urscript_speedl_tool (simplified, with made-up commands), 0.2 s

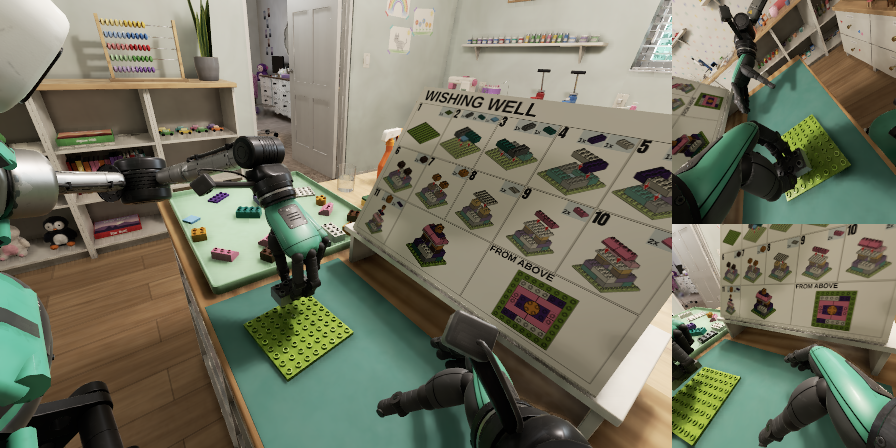R 109 329 232, -49 72 50, 72 0 70, 96, tips 15 -12 123, 21 106 124, 4 106 125, -13 107 122, -28 104 102. L -59 329 386, -1 100 0, -67 -1 74, 20, tips 15 -27 125, 24 -61 125, 6 -63 126, -10 -43 56, -22 -42 51. Camera 393, 2 48 88, 100 -4 0

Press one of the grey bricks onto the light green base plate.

right: speedl(in_tool([0.000, 0.000, 0.000, 0.00, 0.00, 0.00]), a=5)
right: rq_move(0)
right: set_thumb([0.000, 0.000, 0.000])
right: set_index([0.000, 0.000, 0.000])
right: set_middle([0.000, 0.000, 0.000])
right: set_ring([0.000, 0.000, 0.000])
right: set_little([0.000, 0.000, 0.000])
left: speedl(in_tool([0.002, -0.004, 0.075, 0.01, -0.04, 0.03]), a=5)
left: rq_move(243)
left: set_thumb([0.000, 0.000, 0.000])
left: set_index([0.000, 0.000, 0.000])
left: set_middle([0.000, 0.000, 0.000])
left: set_ring([0.000, 0.000, 0.000])
left: set_little([0.000, 0.000, 0.000])
